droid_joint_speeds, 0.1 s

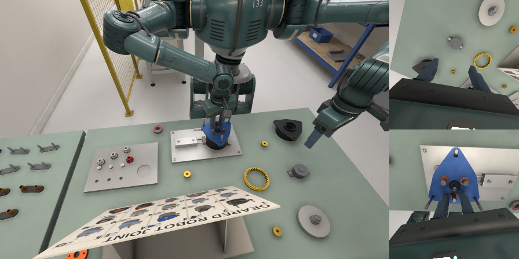R joints 99 22 -116 116 -93 66 68, 352 -55 88, 1 0 -100, 42 -91 0, 26. L joints 110 44 -116 95 -76 78 -103, 490 234 186, -1 1 -100, 50 -86 -1, 73. Torso joints 458. Base. Camera 825 -118 605, -65 -3 -76, -4 100 -1

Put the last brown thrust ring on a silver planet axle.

[0.00, 0.00, 0.00, 0.00, 0.00, 0.00, 0.00, 0.71, 0.00, 0.00, 0.00, 0.00, 0.00, 0.00, 0.00, 0.34, 0.000, 0.000, 0.000, 0.00]
